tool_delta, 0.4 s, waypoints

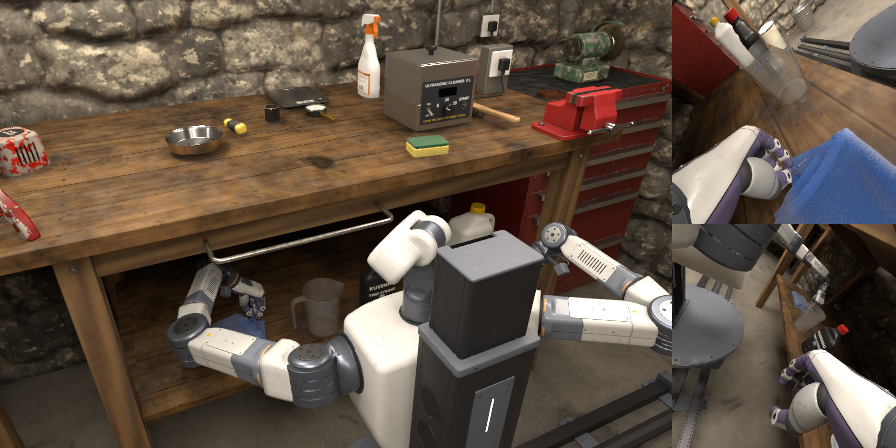R 454 856 1055, 1 100 1, -100 1 9, 30, tips 15 24 125, 21 70 126, 4 69 125, -13 70 121, -28 72 109. L -274 1010 1189, -4 100 -2, -94 -5 -33, 0, tips 16 -45 122, 22 -58 125, 4 -44 124, -13 -47 122, -28 -49 110. Base. Camera 1477, -1 50 87, 100 2 0

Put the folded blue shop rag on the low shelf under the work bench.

R500500500500500500499t500500500i500501500m500500500r500500500l500500500 L501493498490500500500t501487495i499511496m501502499r500500500l500500500 B500500500
